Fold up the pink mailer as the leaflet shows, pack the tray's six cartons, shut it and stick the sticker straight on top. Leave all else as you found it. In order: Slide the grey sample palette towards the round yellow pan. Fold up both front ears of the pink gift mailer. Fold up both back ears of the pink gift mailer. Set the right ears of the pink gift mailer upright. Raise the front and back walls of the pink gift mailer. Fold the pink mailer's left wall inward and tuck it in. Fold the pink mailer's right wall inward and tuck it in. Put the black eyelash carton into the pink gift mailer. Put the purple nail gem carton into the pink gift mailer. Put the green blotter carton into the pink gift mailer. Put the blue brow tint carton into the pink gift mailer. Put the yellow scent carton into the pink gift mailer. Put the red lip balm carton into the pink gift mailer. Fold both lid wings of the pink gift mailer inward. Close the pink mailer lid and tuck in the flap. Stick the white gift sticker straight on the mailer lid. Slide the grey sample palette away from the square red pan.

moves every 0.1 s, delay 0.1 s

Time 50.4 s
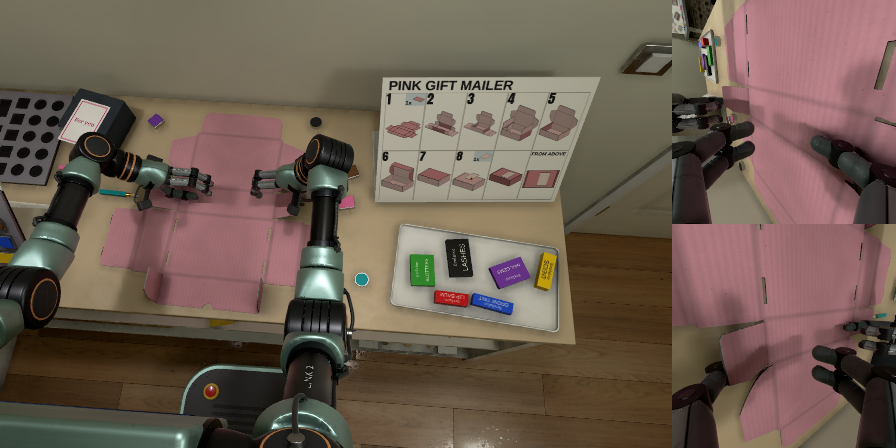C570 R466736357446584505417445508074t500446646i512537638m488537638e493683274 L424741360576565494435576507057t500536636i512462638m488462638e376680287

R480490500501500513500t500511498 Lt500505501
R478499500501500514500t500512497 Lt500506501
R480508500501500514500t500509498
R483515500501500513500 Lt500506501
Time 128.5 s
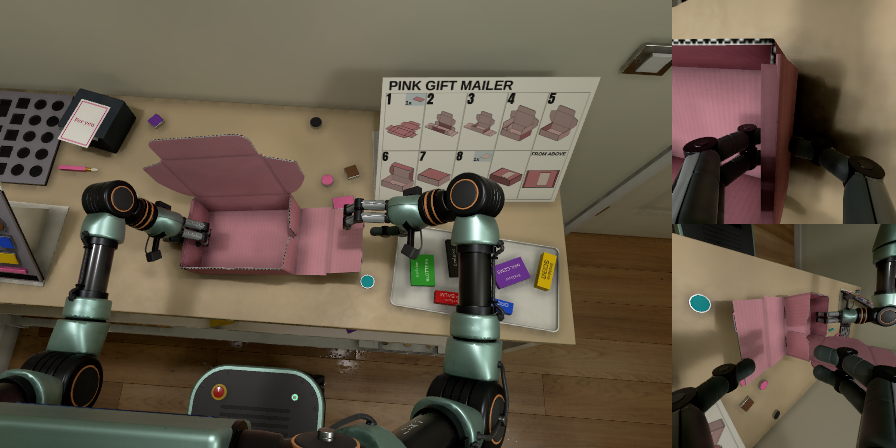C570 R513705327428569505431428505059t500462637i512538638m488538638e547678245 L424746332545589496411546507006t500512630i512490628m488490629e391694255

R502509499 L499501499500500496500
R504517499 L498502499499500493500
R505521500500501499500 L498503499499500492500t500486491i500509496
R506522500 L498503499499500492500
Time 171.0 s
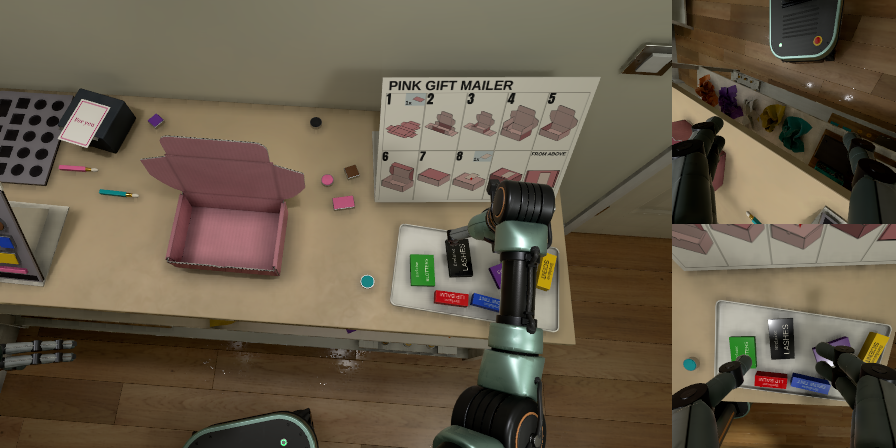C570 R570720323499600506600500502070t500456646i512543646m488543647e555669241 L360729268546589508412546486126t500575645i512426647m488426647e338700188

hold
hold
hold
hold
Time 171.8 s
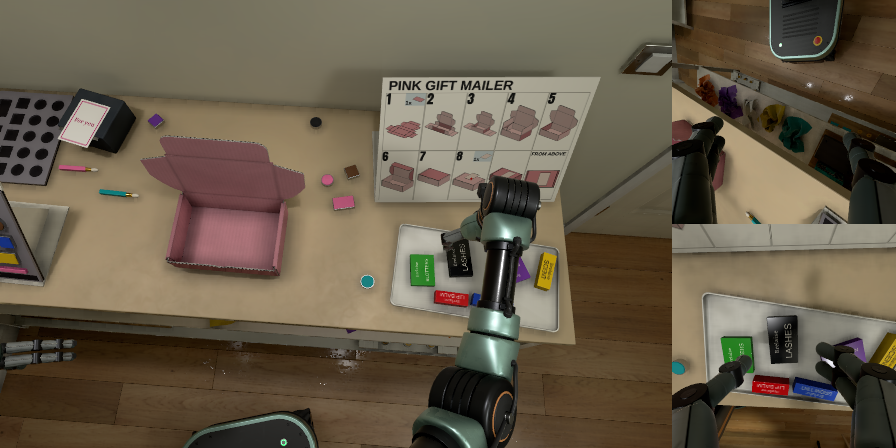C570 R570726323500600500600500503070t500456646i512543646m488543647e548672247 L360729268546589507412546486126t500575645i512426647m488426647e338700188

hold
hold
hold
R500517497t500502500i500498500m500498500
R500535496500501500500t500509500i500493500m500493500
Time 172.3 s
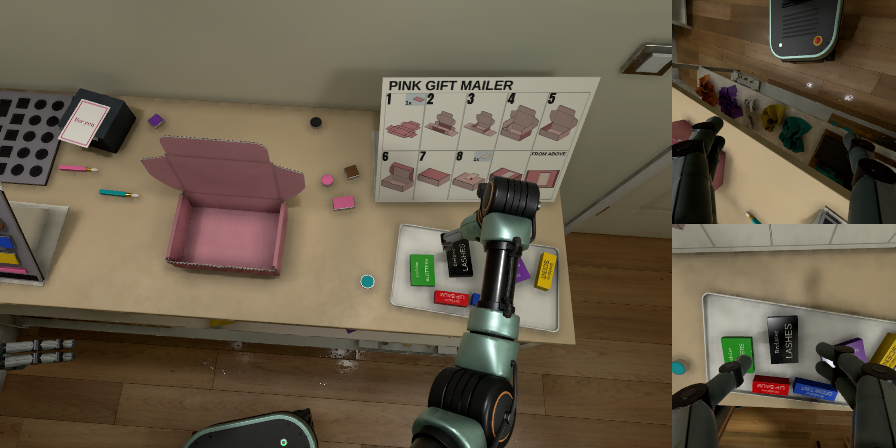C570 R570726323500600500600500503070t500456646i512543646m488543647e548673247 L360729268546589507412546486126t500575645i512426647m488426647e338700188

R500539496t500503500i500497500m500498500
R500532498t500511498i500492499m500492499
R500523499t500498500i500502500m500501500
R500514499
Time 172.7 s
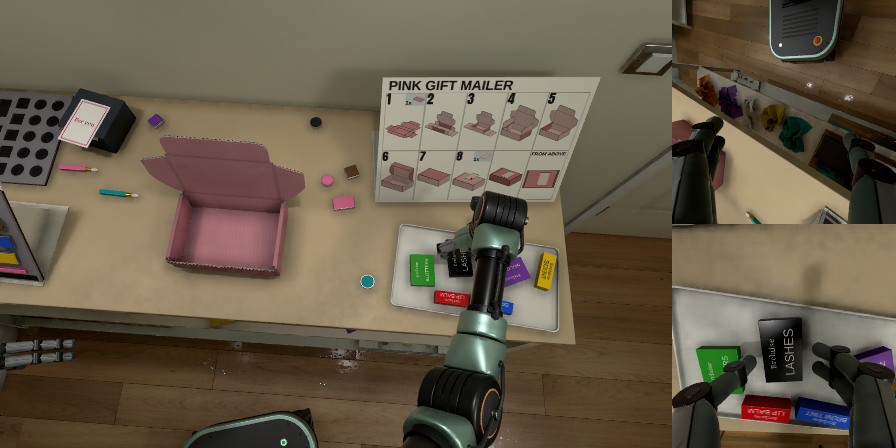C570 R570741322499600499600501502059t500462645i512538646m488538647e545676247 L360729268546589507412546486126t500575645i512426647m488426647e338700188

R499506499
hold
Rm500502500
hold
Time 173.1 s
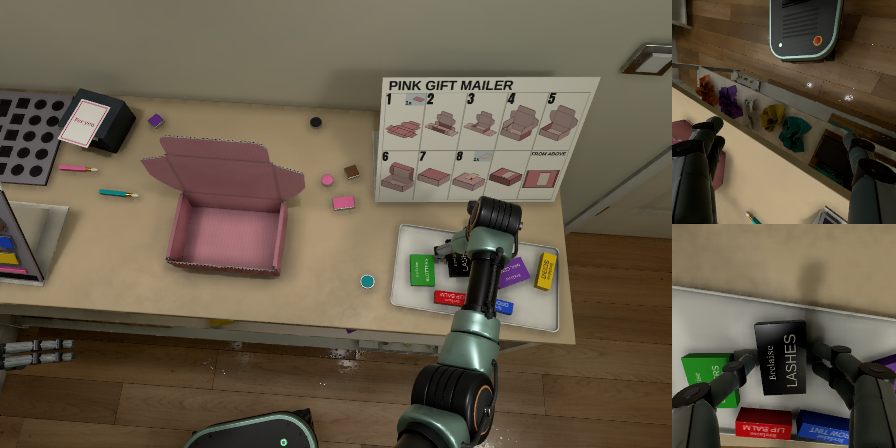C570 R570745322500600500600500502063t500460646i512539646m488539646e543677248 L360729268546589508413546486126t500575645i512426647m488426647e338700188

Rt500504500i500496500m500496500 L500499499
Rt500505500i500495500m500495500
Rt500505500
Rt500505500i500495500m500495500
Rt500505500i500495500m500495500
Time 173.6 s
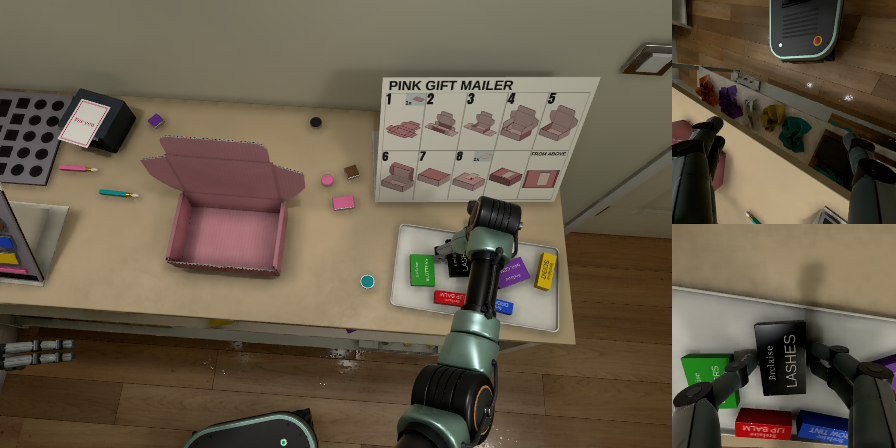C570 R570745322500600500600500502057t500463646i512536646m488536646e543677248 L360729268546589507413546486126t500575645i512426647m488426647e338700188

Rt500505500
Rt500505500i500495500m500495500
Rt500505499i500495500m500495500
Rt500501499
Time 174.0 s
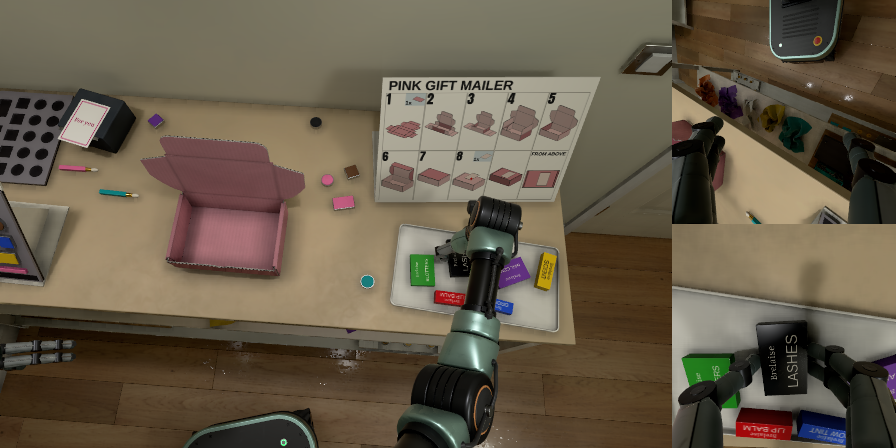C570 R570745322500600500600500502048t500467646i512532646m488532646e543677248 L360729268546589507413546486126t500575645i512426647m488426647e338700188

R500496498t500504499i500499500m500499500
R500476499t500508498i500496499m500496499
R497454500500499500500t500513498i500493499m500493499
R481449501501495500500
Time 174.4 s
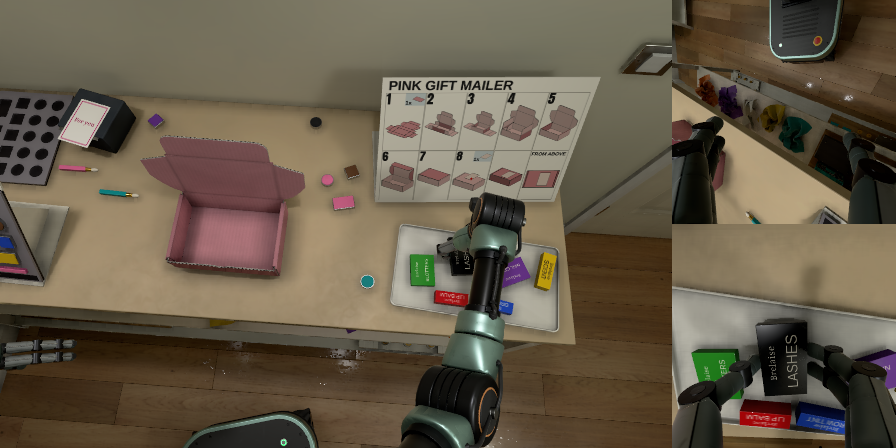C570 R570739322500600500600500502046t500468645i512531646m488531646e544677247 L360729268546589507412546486126t500575645i512426647m488426647e338700188

R463460503502490501500t500511498i500491499m500491499
R450475507502486502500i500490498m500490498
R443487510503484502500
R442493509504484503500
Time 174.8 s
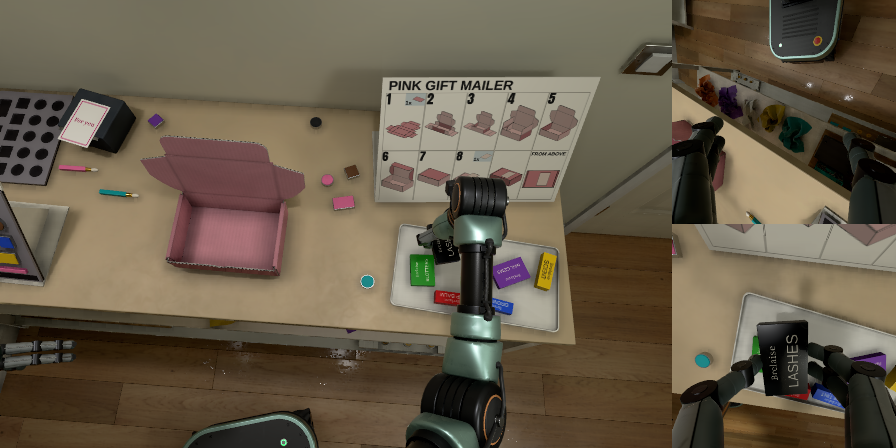C570 R553724325499600503598501518045t500469645i512531647m488531647e546677245 L360729268546589507412546486126t500575645i512426647m488426647e338700188

R441494508505483504500
R439493506505483504500
R439493506506483504500
R439494505507483504500
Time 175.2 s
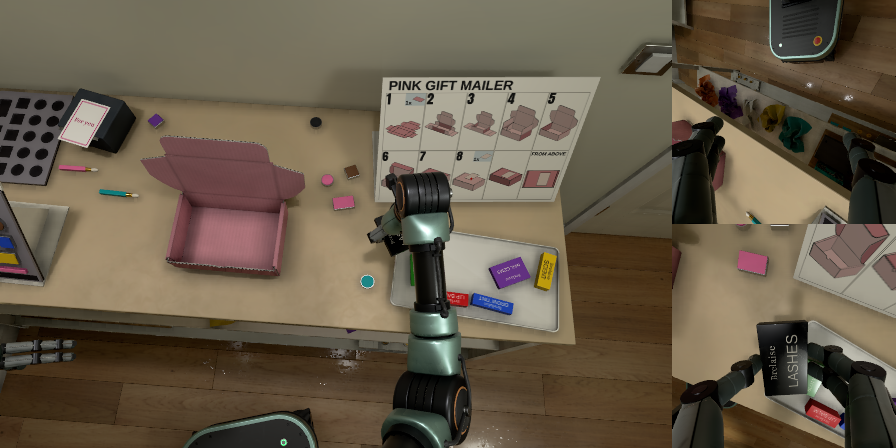C570 R528722329493599509591503542045t500469645i512531646m488531646e537684247 L360729268546589507412546486126t500575645i512426647m488426647e338700188

R439495504507483504500
R442497502506484504500
R441498502506483504500
R443498502506483502500
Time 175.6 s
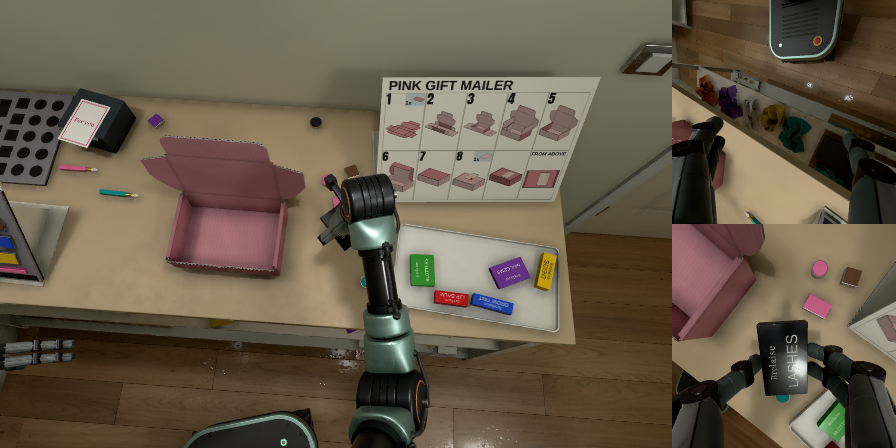C570 R502721331484597516577502564045t500469645i512531646m488531646e523691248 L360729268546589507412546486126t500575645i512426647m488426647e338700188

R441497502505483500500
R440497502504482498500
R440498501502481497500
R442500502500482494500
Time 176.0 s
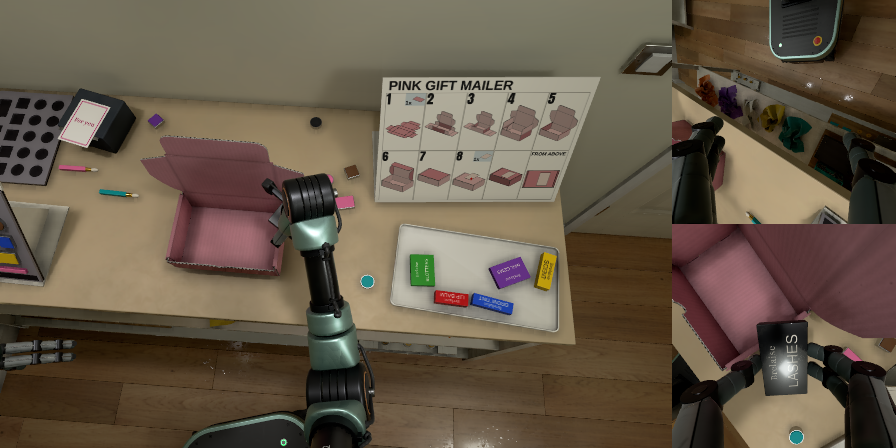C570 R476720333481597517558497582045t500469645i512531646m488531646e502696251 L360729268546589507412546486126t500575645i512426647m488426647e338700188

R439502503499481492500
R438502503497481491500
R440502503495481490500
R447503503495483491500
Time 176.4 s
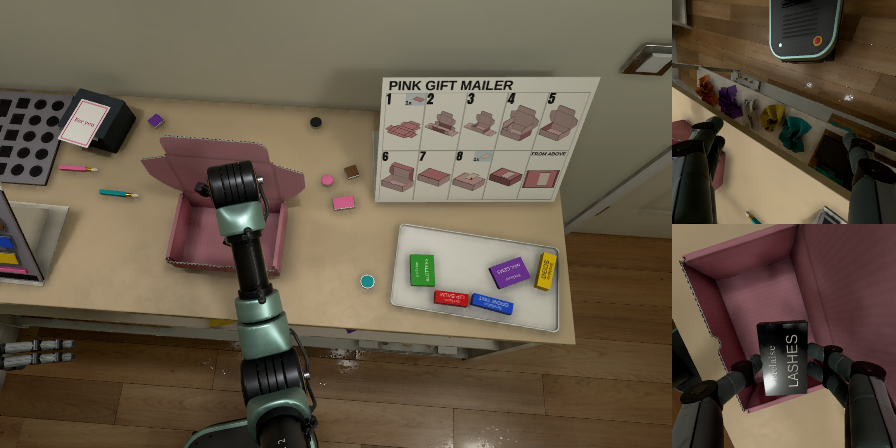C570 R450721335488599509532495595045t500469645i512531646m488531646e477691255 L360729268546589507412546486126t500575645i512426647m488426647e338700188

R455504504495486492500
R461504504495488493500
R476501502497492495500
R493500499
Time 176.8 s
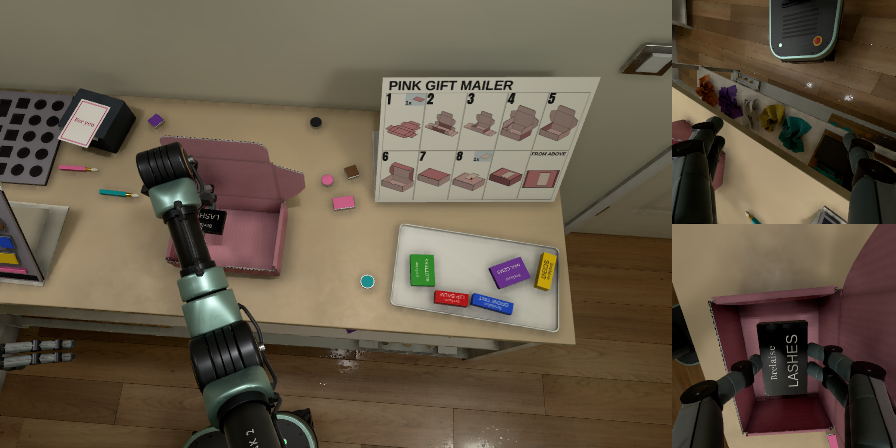C570 R431723337499600500511500599045t500469645i512531646m488531646e462675263 L360729268546589507413547486126t500575645i512426647m488426647e338700188

hold
hold
hold
hold
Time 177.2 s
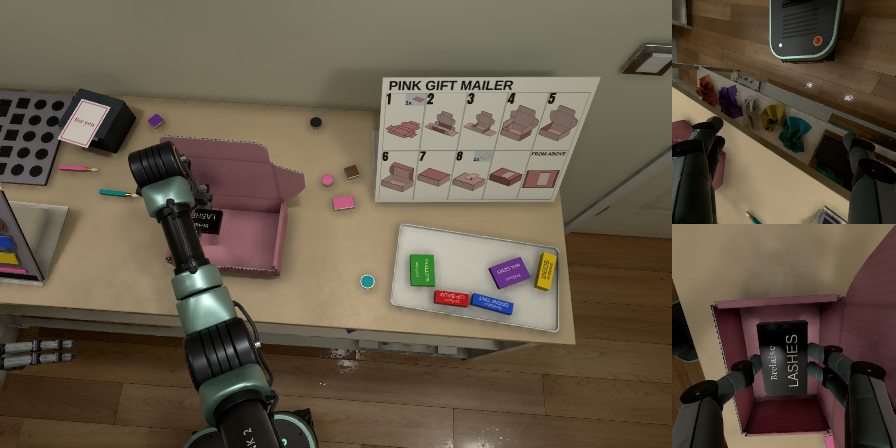C570 R431723337500600500510500599045t500469645i512531646m488531646e460673263 L360729268546589507413547486126t500575645i512426647m488426647e338700187

hold
R502499498
hold
R502499499
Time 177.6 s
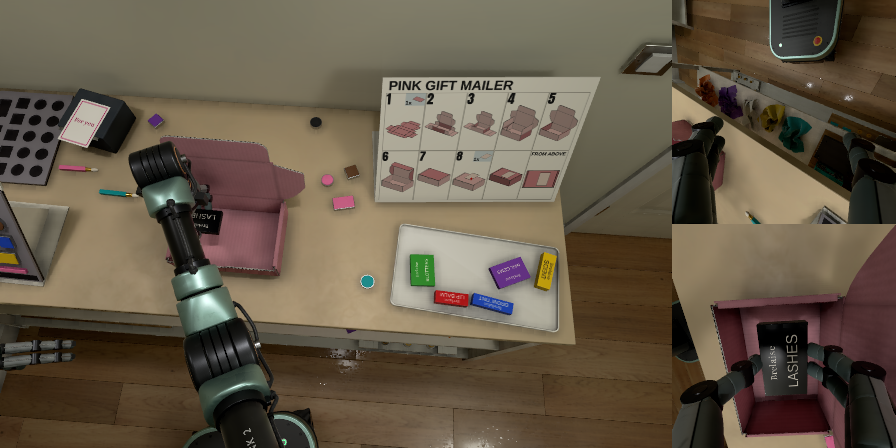C570 R431723336500600500510500599045t500469645i512531646m488531646e460674263 L360729268546588507413547486126t500575645i512426647m488426647e338700188

hold
hold
R502519501
R502538502
R503544501501499500500
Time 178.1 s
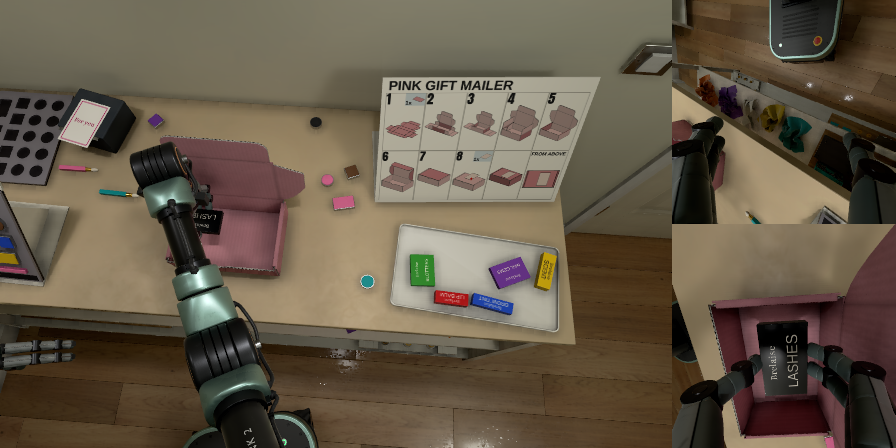C570 R431726337500600500510500599045t500469645i512531646m488531646e461674263 L360729268546588507413547486126t500575645i512426647m488426647e338700188

R503536500
R502526498
R501517498
R501507499
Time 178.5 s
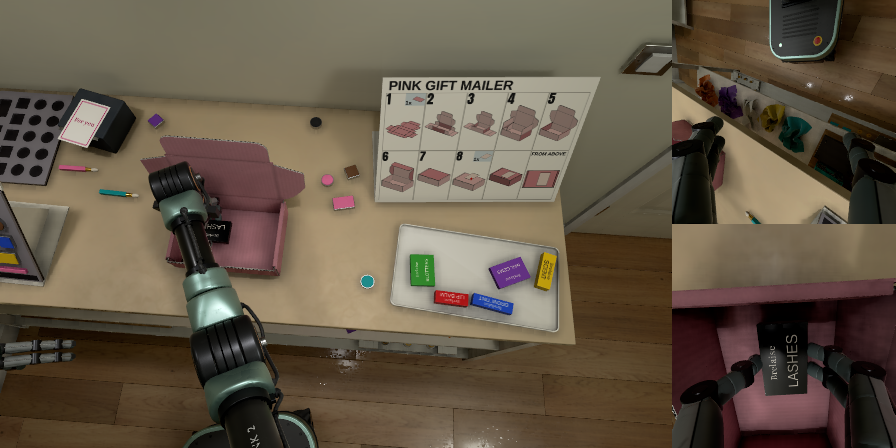C570 R432743337500600500510500600045t500469645i512531646m488531646e463674264 L360729268546589507413547486126t500575645i512426647m488426647e338700188

hold
hold
hold
hold
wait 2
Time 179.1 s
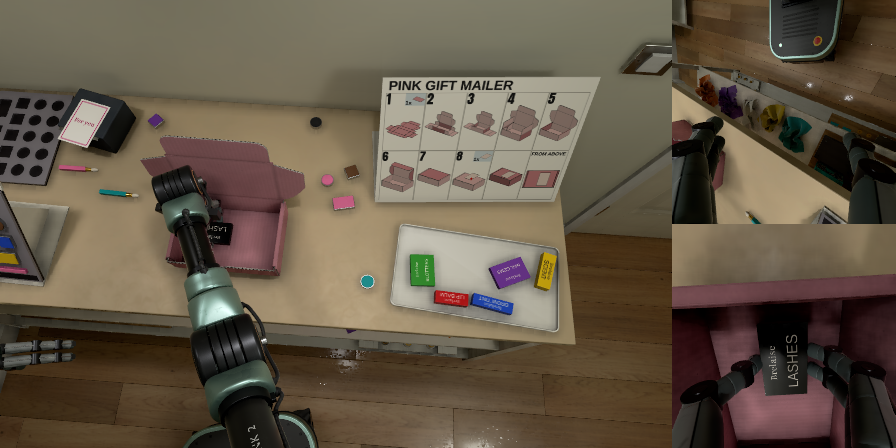C570 R432745337500600501510499600045t500469645i512531646m488531646e463673265 L360729268546588507413547486126t500575645i512426647m488426647e338700188

R500498498
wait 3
Rt500505499i500495499m500495499
Rt500501500i500499500m500499500
Rt500499500i500502500m500502500
Rt500498500i500503500m500503500
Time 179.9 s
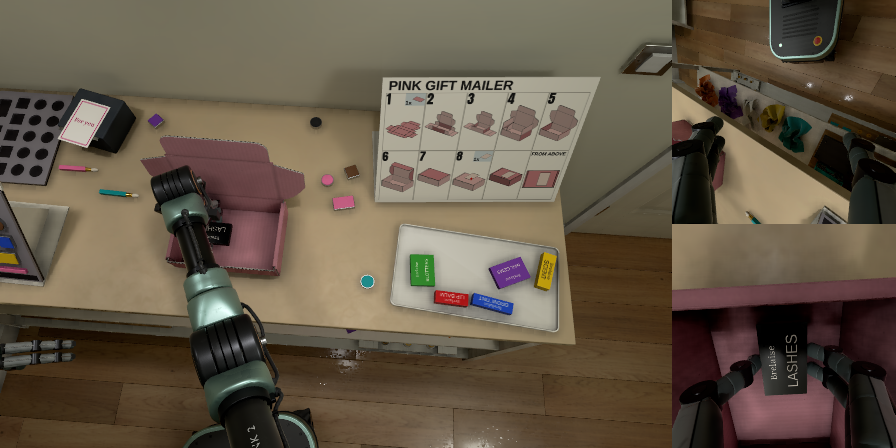C570 R431745337500600501510499600047t500468646i512532647m488532647e463673265 L360729268546588507413547486126t500575645i512426647m488426647e338700188

Rt500497500i500504500m500504500
Rt500491500i500508500m500508500
Rt500490500i500508500m500508500
Rt500493500
hold
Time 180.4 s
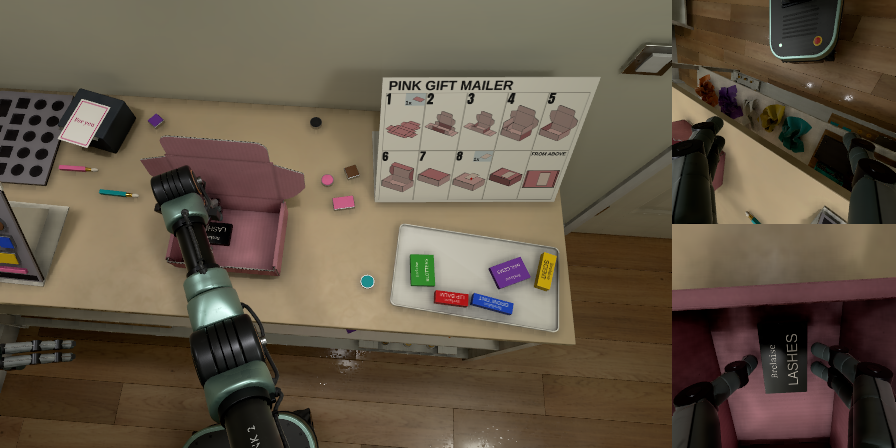C570 R431745337500600501510499600062t500460646i512539647m488539647e463673265 L360729268546588507413547486126t500575645i512426647m488426647e338700188

hold
R501486499
R501464499499500500500
R505449499500500500500
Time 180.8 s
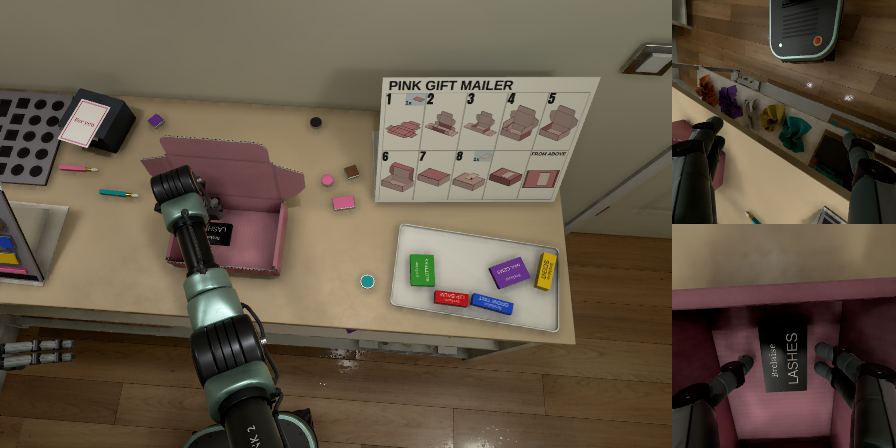C570 R432743337500600500510499600067t500457646i512541647m488541647e462674264 L360729268546588507413547486126t500575645i512426647m488426647e338700188

R513447498502500501500
R526461496504499502500
R542479496507499503500
R553492495509498504500
